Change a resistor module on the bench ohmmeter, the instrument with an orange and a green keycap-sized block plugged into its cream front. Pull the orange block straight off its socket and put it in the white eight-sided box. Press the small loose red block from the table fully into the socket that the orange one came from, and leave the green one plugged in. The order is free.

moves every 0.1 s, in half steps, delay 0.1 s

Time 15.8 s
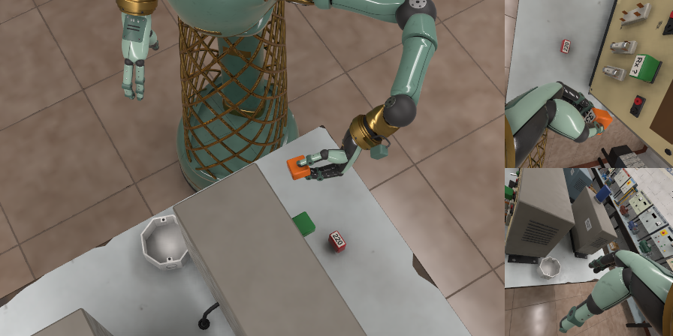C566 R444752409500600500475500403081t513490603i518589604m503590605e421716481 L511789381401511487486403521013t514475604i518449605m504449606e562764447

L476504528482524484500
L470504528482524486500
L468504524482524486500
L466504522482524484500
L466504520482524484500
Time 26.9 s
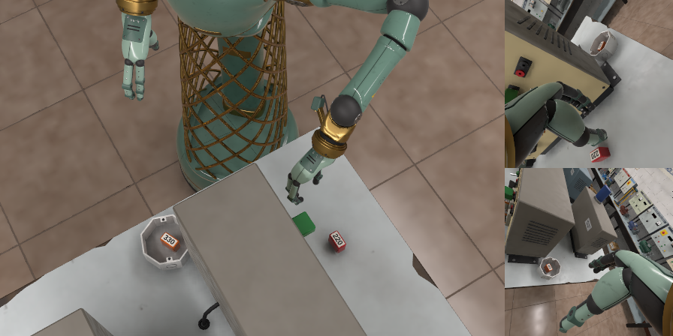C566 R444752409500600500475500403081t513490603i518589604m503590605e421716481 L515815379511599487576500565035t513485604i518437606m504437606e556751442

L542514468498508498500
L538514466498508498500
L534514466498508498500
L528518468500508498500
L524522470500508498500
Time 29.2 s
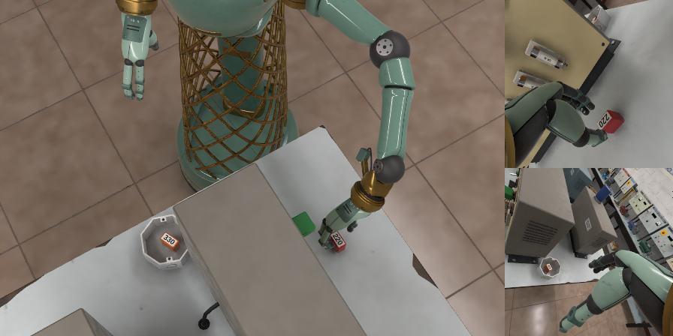C566 R444752409500600500475500403081t513490603i518589604m503590605e421716481 L530829362509598485586500550037t513485604i518436606m504436606e550767429

L498514504t500498500i500502500
L498518504t500494499i500504499m500503499
L498518504t500500501i500501500m500501500
L498516502t500496500i500503500m500501500
L498516502t500502500i500499500
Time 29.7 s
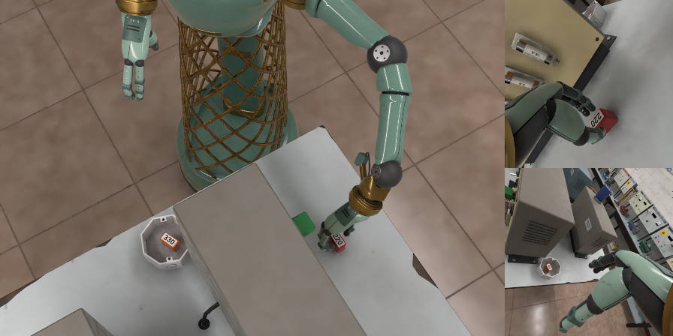C566 R444752409500600500475500403081t513490603i518589604m503590605e421716481 L530834361509598485586500550028t513480604i518440605m504439605e549770428

L498516504i500499500
L498512504t500502500
hold
hold
hold
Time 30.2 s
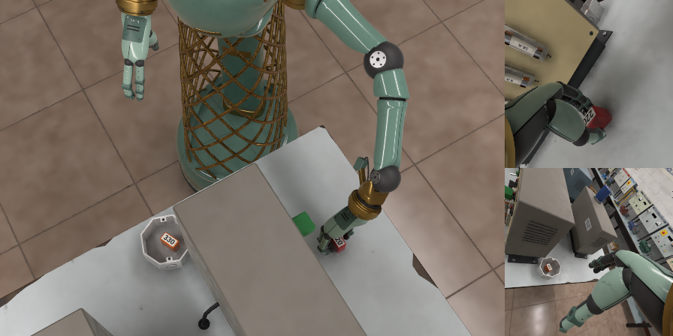C566 R444752409500600500475500403081t513490603i518589604m503590605e421716481 L530838361509598485586500550030t513482604i518440605m504439605e548772427

Lt500495500i500504500m500504500
hold
Li500504500m500504500
Lt500496500i500504500m499504500
Lt500496500i500504500m499504500
Li500504500m500504500
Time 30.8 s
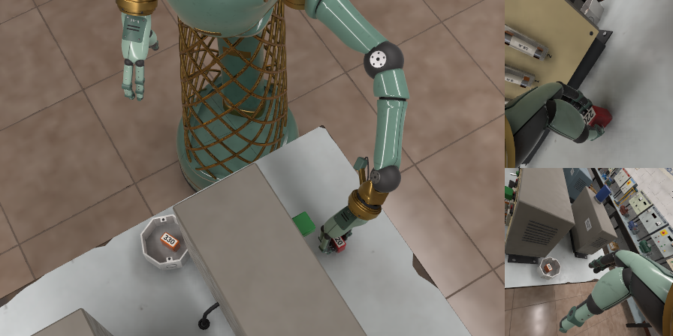C566 R444752409500600500475500403081t513490603i518589604m503590605e421716481 L530838361509598485586500550019t513476604i518445605m503445605e548772427

Lt500501500i500499500m500502500
Lt501486495i499508497m500504498
Lt503471488i499518493m500508496
Lt505462479i499525488m501512494
Lt505464481
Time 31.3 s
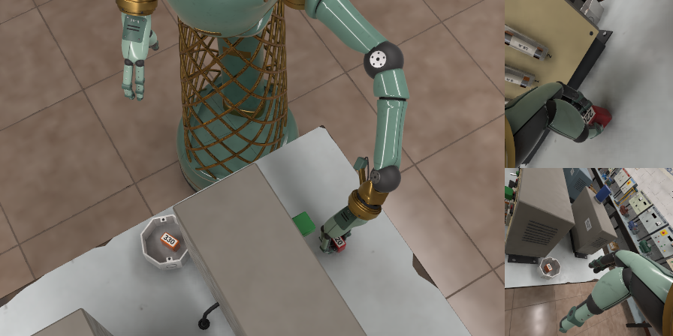C566 R444752409500600500475500403081t513490603i518589604m503590605e421716481 L530838361509598485586500550014t513474604i518447605m503447605e548772427

Lt505465480m501513494
Li499525488
hold
hold
L498492504
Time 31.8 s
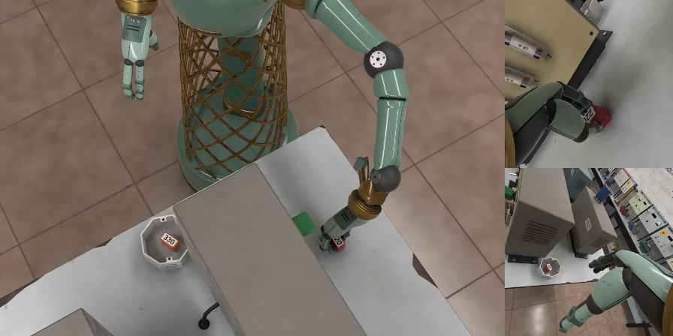C566 R444752409500600500475500403081t513490603i518589604m503590605e421716481 L530838361509598485586500550014t513473604i519447605m504446605e548772427

L498486504
L498478506
L498470506502498500500
L498464506510488504500
L498462506518478510500
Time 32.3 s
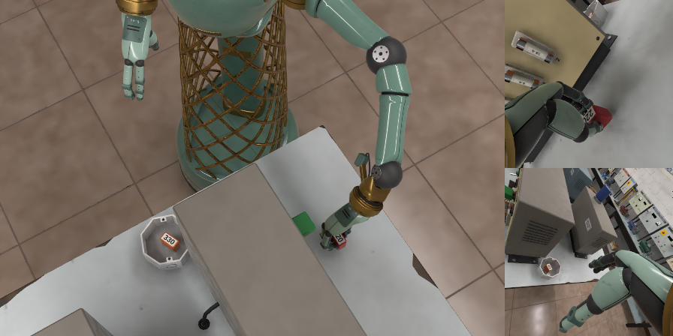C566 R444752409500600500475500403081t513490603i518589604m503590605e421716481 L530833361508599487585500552014t513473604i519447605m504446605e548770428

L498462508522476512500
L498464510522474514500
L498464512522474514500
L498464512522474512500
L496464512522474512500
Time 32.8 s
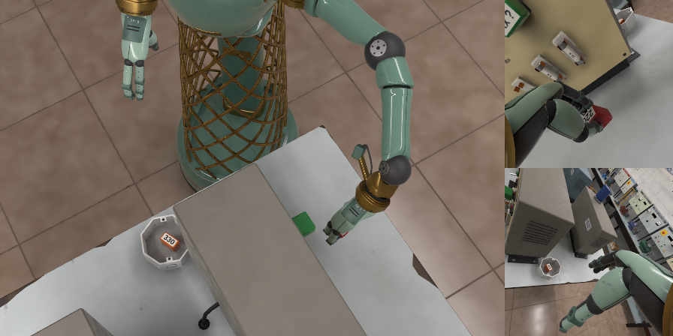C566 R444752409500600500475500403081t513490603i518589604m503590605e421716481 L529823363497600508570497571014t513473604i519447605m504446605e547765427

L496464512522474514500
L494466514522474514500
L494466514522474512500
L494466514522474512500
L494468514522474514500
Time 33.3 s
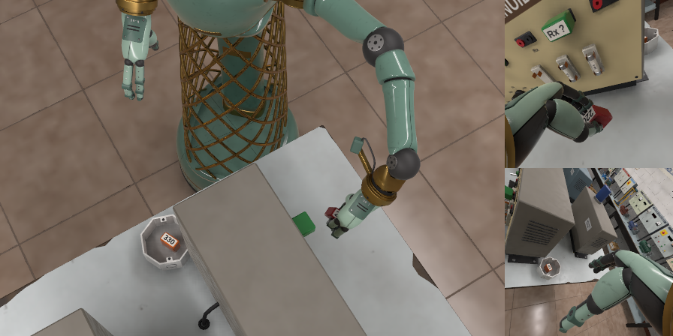C566 R444752409500600500475500403081t513490603i518589604m503590605e421716481 L528813366480594526551487585014t513473604i519447605m504446605e546761427

L494470516522476514500
L494470516522476512500
L494472516522474512500
L494474516522474512500
L494476516524474514500
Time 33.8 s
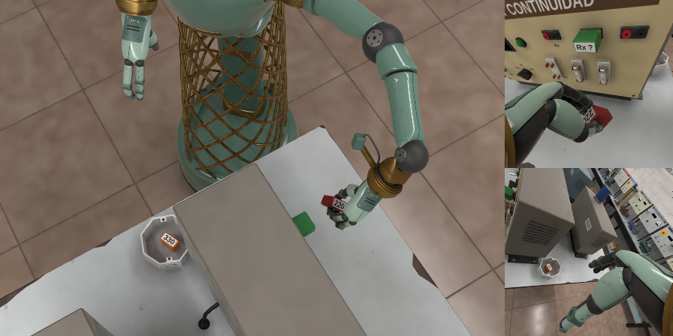C566 R444752409500600500475500403081t513490603i518589604m503590605e421716481 L527805369460583538532474591014t513473604i519447605m504446605e545758427

L492476514522474514500t506465481m500514494
L492478512522474512500
L494478514522474512500
L494480514522474514500
L492482514522474514500
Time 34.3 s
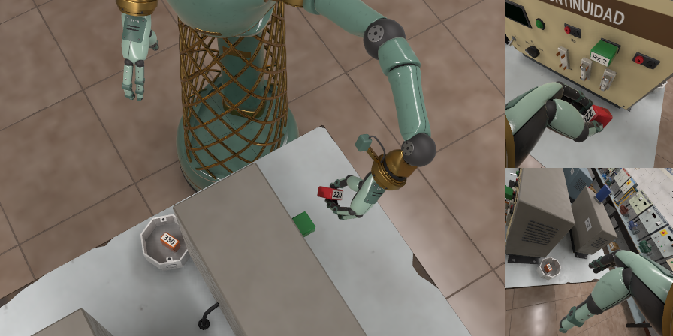C566 R444752409500600500475500403081t513490603i518589604m503590605e421716481 L525799371442570542515458590014t513473604i519447605m504446605e546756428

L490482512522476512500
L490484512522476512500
L490486512522474514500
L490488512522474514500
L488488512522474512500
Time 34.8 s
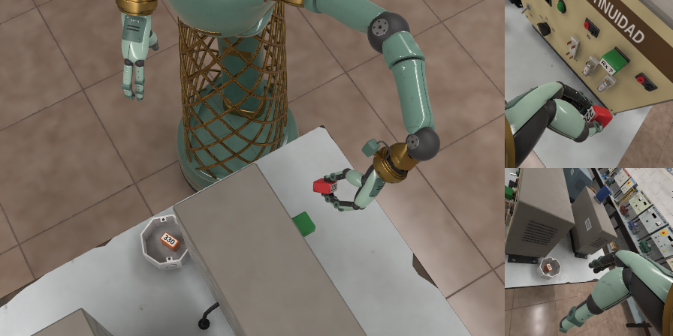C566 R444752409500600500475500403081t513490603i518589604m503590605e421716481 L522794373422550537499439579014t513473604i519447605m504446605e547755431

L488488510522474512500e510504506
L488490508522474512500
L488492508522474514500
L488492506522474514500
L488492504522476512500
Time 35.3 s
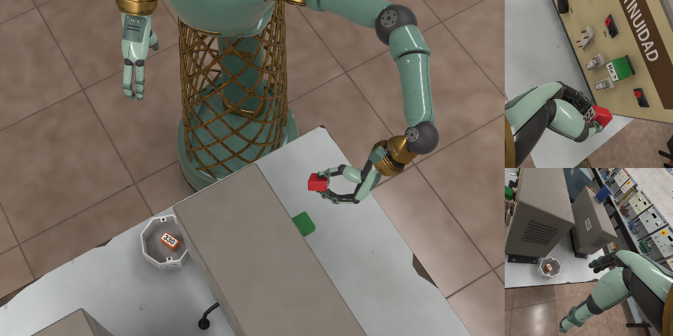C566 R444752409500600500475500403081t513490603i518589604m503590605e421716481 L519790373408532524490422562014t513473604i519447605m504446605e551754434

L486494506522476512500t507465480
L484494506522474514500
L486494506522474514500
L486496504522474512500
L484496502522474512500
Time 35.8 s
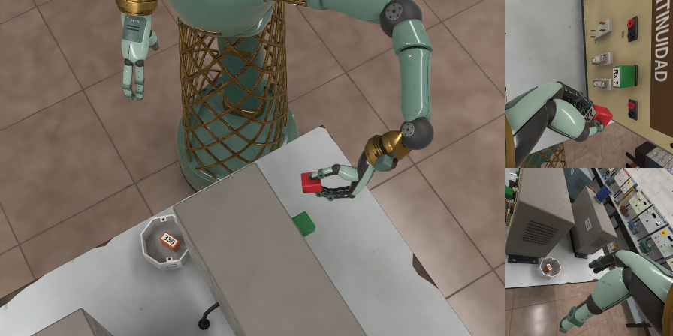C566 R444752409500600500475500403081t513490603i518589604m503590605e421716481 L516789373402516506488410541013t515473604i519447605m504447605e553753437

L484498502522474512500
L484500502522474512500
L482500502522474514500
L482500500522474514500
L482498500522474512500
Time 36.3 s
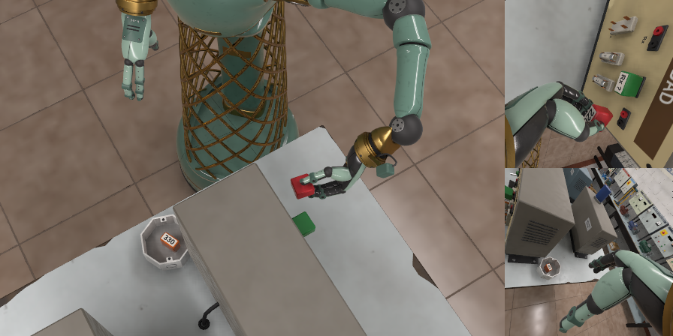C566 R444752409500600500475500403081t513490603i518589604m503590605e421716481 L512788371402505483492402517013t516473604i519447605m504448605e554752439

L482500500522474512500t503465480
L482500498520476512500
L488498500512486506500
L496498502504496502500
hold
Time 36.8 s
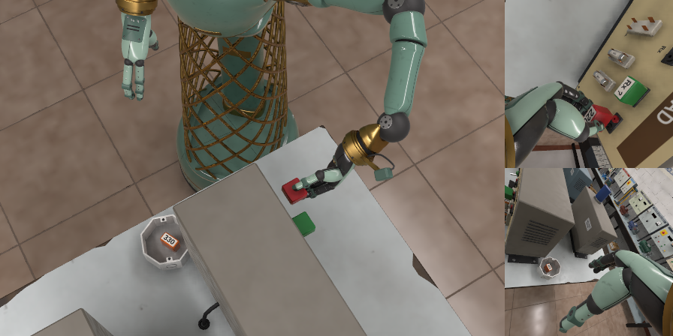C566 R444752409500600500475500403081t513490603i518589604m503590605e421716481 L508788369406500465500400500013t515473604i519447605m504448605e554750440

hold
L496500504
L490500504498500498500
L488498502496500498500
L488498502496500498500
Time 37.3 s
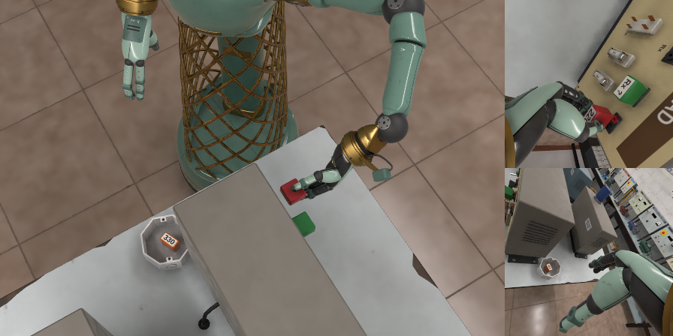C566 R444752409500600500475500403081t513490603i518589604m503590605e421716481 L507788369406500465499400501013t515473604i519447605m504448605e554750440

L488500502496502498500
L490500500
L492498500498500498500
L492498502496500498500t502465481
L494500502496500498500
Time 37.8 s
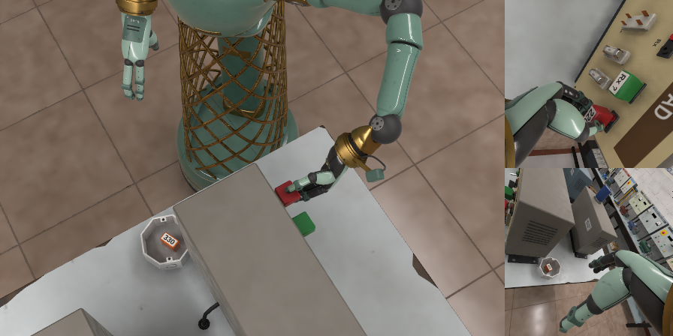C566 R444752409500600500475500403081t513490603i518589604m503590605e421716481 L505788368406501466498400504013t515473604i519447605m504448605e553749439

L496500502
hold
hold
L496498502
L494498502502502502500
L494498502
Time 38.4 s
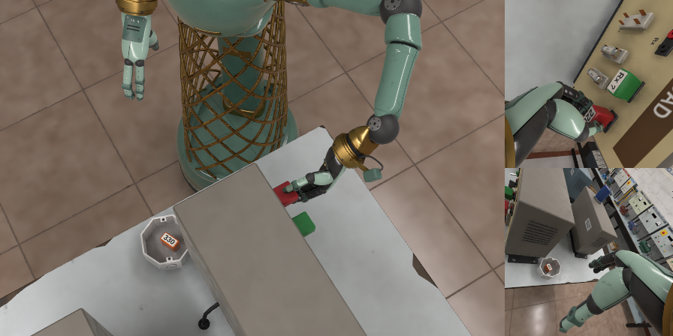C566 R444752409500600500475500403081t513490603i518589604m503590605e421716481 L504788368406501466497400505013t514473604i519447605m504447605e552749439

L494498502500500500500
hold
L496500504
L494500502
L492498502
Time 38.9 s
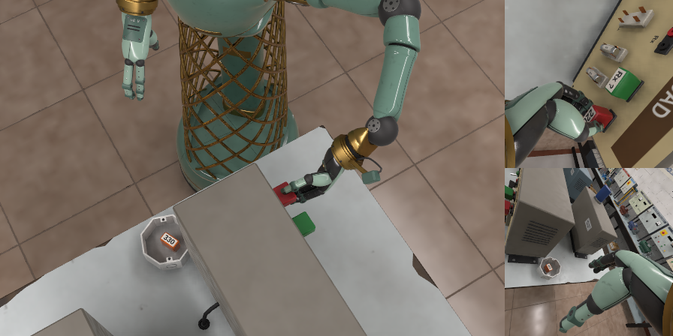C566 R444752409500600500475500403081t513490603i518589604m503590605e421716481 L503788367406500466498400504013t514473604i519447605m504447605e552749438

L492498500
L492498500
L492498500
R496502502 L490498500
hold
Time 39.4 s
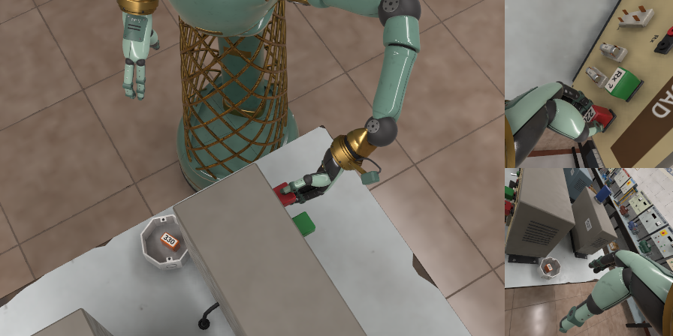C566 R444751410500600500475500403081t513490603i518589604m503590605e421716481 L503788367406501466498400504013t514473604i519447605m504447605e551749437

L488498498
hold
hold
hold
L490498500
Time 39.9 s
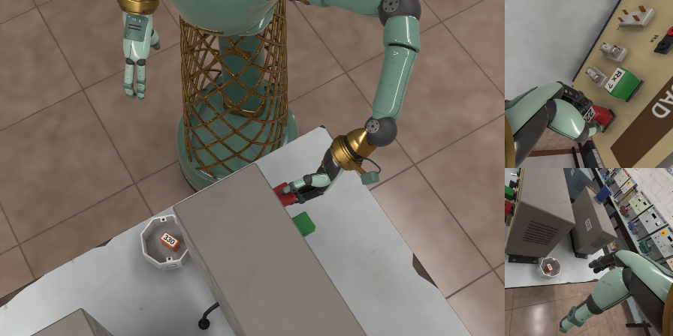C566 R444752410500600500475500403081t513490603i518589604m503590605e420716480 L503788367406501466498400504013t514473604i519447605m504447605e550749437

L492498500
L494498502
L496498502
L496498502
R498500504 L498498504
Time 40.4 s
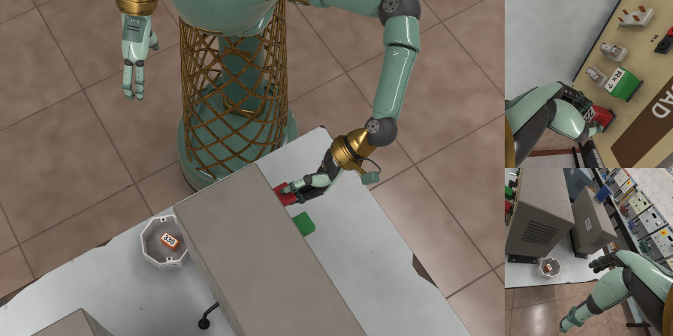C566 R444752409500600500475500403081t513490603i518589604m503590605e420716481 L503788367406501466498400504013t514473604i519447605m504447605e551749437

hold
hold
hold
L498498504
hold
L498498506
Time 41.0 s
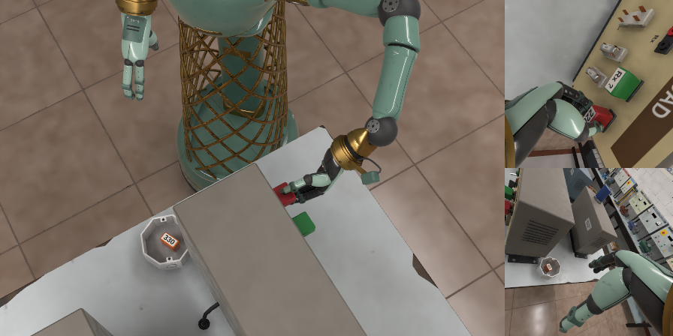C566 R444752409500600500475500403081t513490603i518589604m503590605e421716481 L503788367406501466498400504013t514473604i519447605m504447605e551749438

R498500504
hold
hold
L500498506
hold
hold
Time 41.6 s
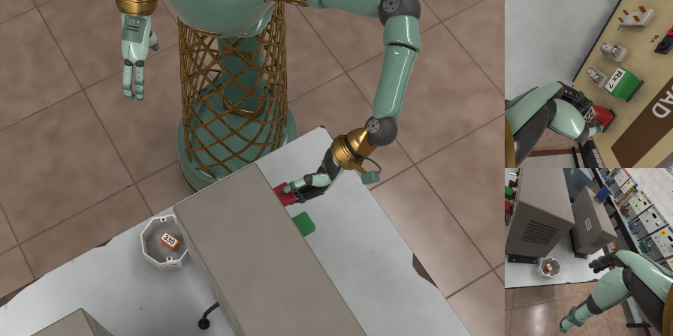C566 R443752409500600500475500403081t513490603i518589604m503590605e421716481 L503788367406501466498400504013t514473604i519447605m504447605e552749438

L502498506
hold
hold
hold
L500498506
L498500504t502472488i498518493m500511495
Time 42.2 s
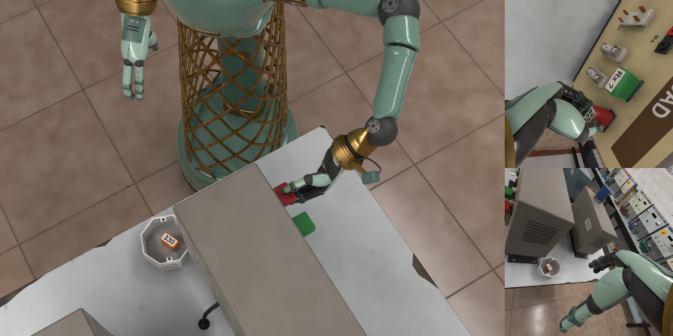C566 R443752409500600500475500403081t513490603i518589604m503590605e421716481 L503788367406501466498400504013t514473604i519447605m504447605e552749438

Lt500490497i499506498m500504498
Lt500501500i500499500m500499500
L498498504t500502500i500498500m500498500
Lt500503500i500497500m500497500
Lt500503500i500496500m500496500
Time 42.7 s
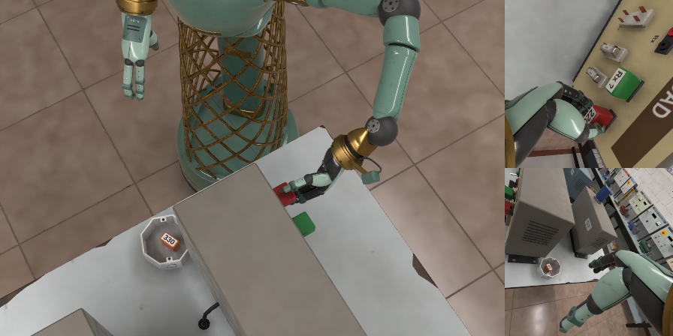C566 R444752409500600500475500403081t513490603i518589604m503590605e421716481 L503788367406500466498400504018t514476604i519445605m505446605e552749438

Lt499511500i499489500m500490500
Lt499509500i499491500m499492500
Li499495500
Lt499502500
L500500504i499501500
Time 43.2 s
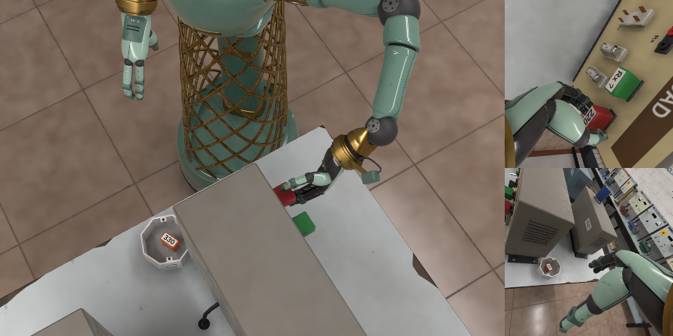C566 R444752409500600500475500403081t513490603i518589604m503590605e421716481 L503788367406500466498400504037t513485604i518435605m504436605e552749438

L504500508
L508498512
L514498514
L518498516t500501500i500498500m500499500
L520498518
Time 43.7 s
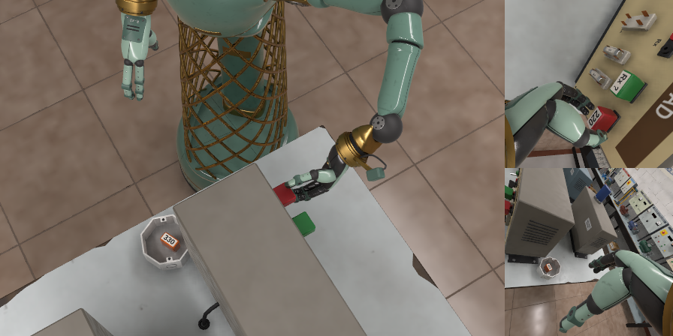C566 R443752409500600500475500403081t513490603i518589604m503590605e421716481 L506788369406500466498400504037t513486604i518436605m504436605e553749440

L520500518t500504500i500495500m500496500e514510512
L516500514t500505500i500495500m500495500e512512508
L512498512t500504500i500497500m500496500
L510496514t500507500i500494500m500493500
L512498514t500504500i500497500m500497500
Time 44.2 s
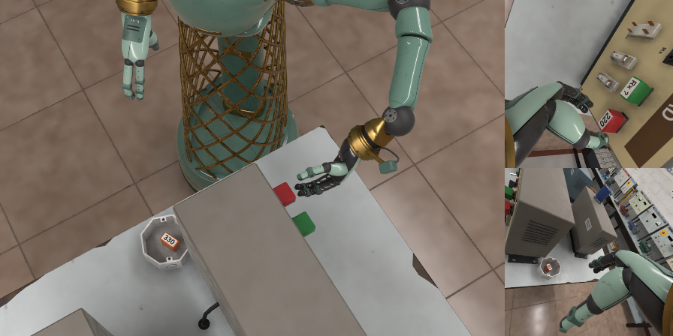C566 R444752409500600500475500403081t513490603i518589604m503590605e421716481 L511788372406500466498400504047t512490604i518431605m504431605e557751443

L516498516t500509500i500491500m500491500
L518496520t500503500i500497500m500497500
L518496522t500510500i500490500m500490500
L514498526502502500500t500504500i500497500m500497500
L506502532506506500500t500511499i500490499m500489500e478454498
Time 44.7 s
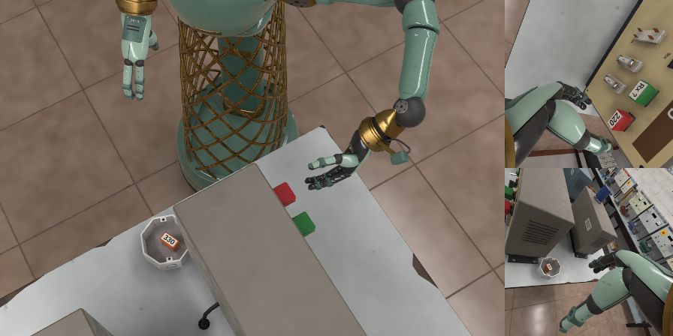C566 R444752409500600500475500403081t513490603i518589604m503590605e421716481 L516788376406500466498400504067t512500605i518421605m503421605e560752448

L514496524500502500500t500504500i500496500m500496500e444412486
L520488514496496498500t501508499i500493499m500492500e454436490
L516488516i500496499m500495500e482476502
L512492518e496490506
L510494516e498494504
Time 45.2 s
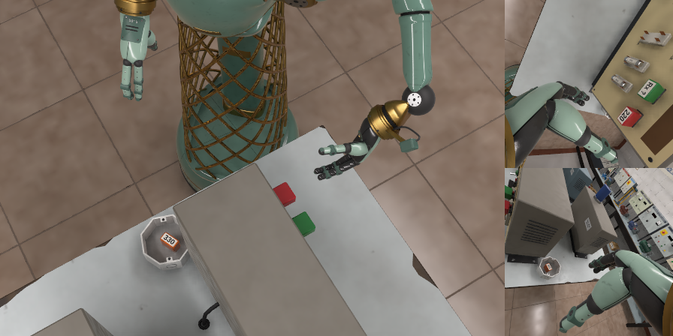C566 R443752409500600500475501403081t513490603i518589604m503590605e421716481 L520786381406501466497400504081t513510604i518412604m503411605e552739449

L506498512i500499500e498498500
Le498502496
L496498502498500500500
hold
hold
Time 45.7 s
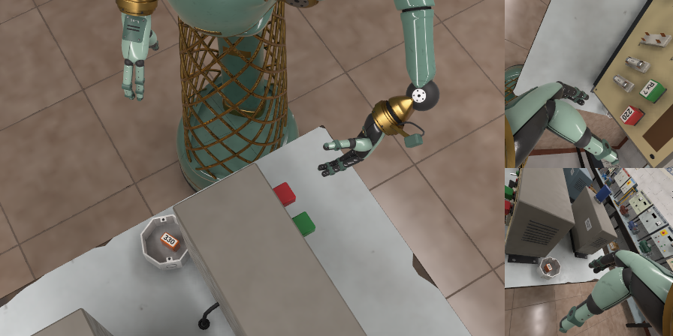C566 R443752409500600500475500403081t513490603i518589604m503590605e421716481 L521786383406501466498400504081t513511603i518411604m503410605e552737450

hold
hold
hold
hold
hold
hold
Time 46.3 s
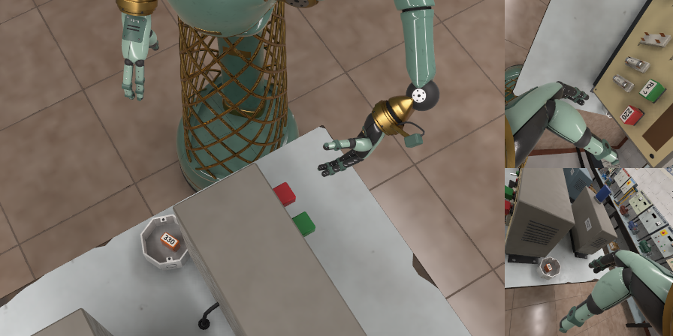C566 R444752409500600500475500403081t513490603i518589604m503590605e421716481 L522786383406501466498400504081t513511603i518411604m503410605e552738450

hold
hold
hold
hold
